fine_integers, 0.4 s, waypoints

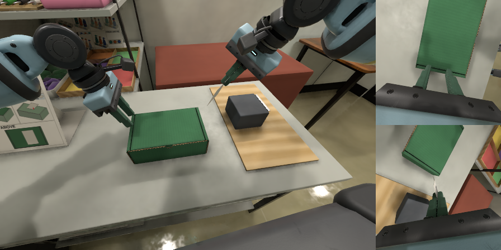R 541 -203 210, 37 30 -88, 64 60 48, 0. L 541 92 123, 0 -28 -96, -100 5 -1, 36. Base. Head -13 48. Camera 219 -17 415, 65 -15 -75, -22 -98 0
54137,-20333,20950,11410,26069,6457,32,54099,9234,12308,20201,-21262,3004,3650,0,0,0,-2206,8423

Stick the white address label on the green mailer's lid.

52823,-10263,20266,16377,21407,6425,4,55602,8122,12622,20715,-21842,2277,1250,-4,-15,-1,-2201,8422
